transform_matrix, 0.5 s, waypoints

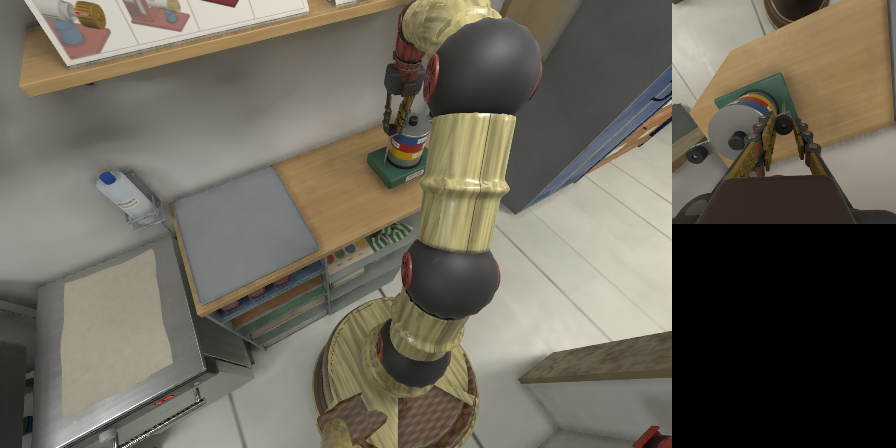R 580 -322 228, 5 -1 -100, 30 95 0, 28. Base. Camera 37 157 775, 47 -24 -85, -46 -89 0
matrix: -0.953 0.300 0.046 0.580 0.300 0.954 -0.011 -0.322 -0.047 0.004 -0.999 0.228; gripper: 0.028
base: 0.000 0.000 0.000

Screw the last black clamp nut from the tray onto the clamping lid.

matrix: -0.937 0.345 0.048 0.581 0.345 0.938 0.000 -0.322 -0.045 0.017 -0.999 0.226; gripper: 0.040
